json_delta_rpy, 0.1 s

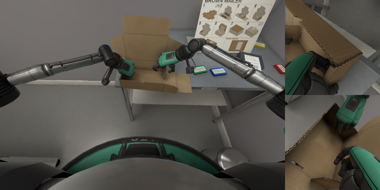R 509 -116 54, 20 -2 -98, 13 99 0, 39, tips 15 10 115, 15 84 116, 6 44 75, -10 40 66, -22 39 59. L 517 106 32, 56 31 -77, 6 91 41, 8, tips 13 -36 122, 23 -59 124, 6 -57 123, -10 -43 56, -22 -42 51. Base. Head 0 57. Camera 85 0 515, 50 0 -86, 0 -100 0

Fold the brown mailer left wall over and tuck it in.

{"right": {"position": {"x": -0.4, "y": 0.4, "z": 12.5}}, "left": {"grip": 0.00}}
